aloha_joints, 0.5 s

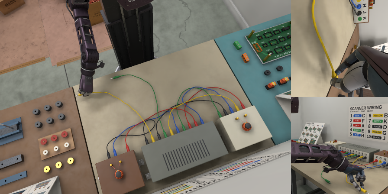R joints -44 8 16 119 -27 -42 9, 202 -378 32, -8 -61 -79, 99 -13 0, 2, tips 13 29 104, 13 49 106, 5 37 54, -8 35 48, -18 35 43. Torso joints 792. Base. Camera 696 -214 965, -34 11 -93, 42 91 -5
[-0.773, 0.147, 0.279, 2.072, -0.471, -0.731, 0.154, 0.02, 0.013, 0.029, 0.104, 0.013, 0.049, 0.106, 0.005, 0.037, 0.054, -0.008, 0.035, 0.048, -0.018, 0.035, 0.043, 0.792, 0.000, 0.000, 0.000]

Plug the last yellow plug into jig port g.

[-0.841, 0.394, 0.216, 2.155, -0.291, -0.677, 0.066, 0.00, 0.014, 0.034, 0.103, 0.014, 0.043, 0.105, 0.005, 0.037, 0.056, -0.008, 0.035, 0.049, -0.018, 0.034, 0.045, 0.792, 0.000, 0.000, 0.000]
